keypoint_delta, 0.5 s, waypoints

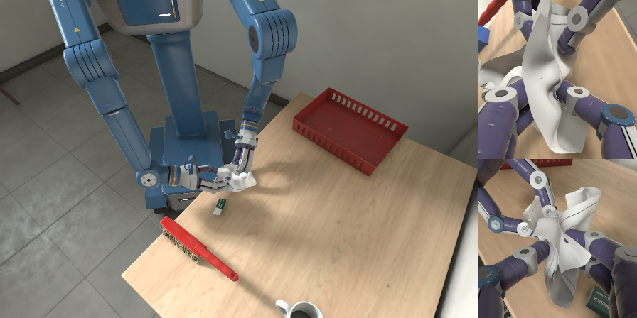R -60 739 484, 93 35 14, 22 -19 -96, 13, tips 0 -16 144, 12 14 146, -12 15 146. L -15 752 512, -23 53 -82, -46 68 57, 0, tips 0 6 146, 12 -5 148, -12 -4 146. Camera 799, -1 80 61, 100 2 0

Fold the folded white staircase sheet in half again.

R500500500501499495499501504t500502500i500499500m500498500 L500501501499499500499499500t500483490i500516491m500512494
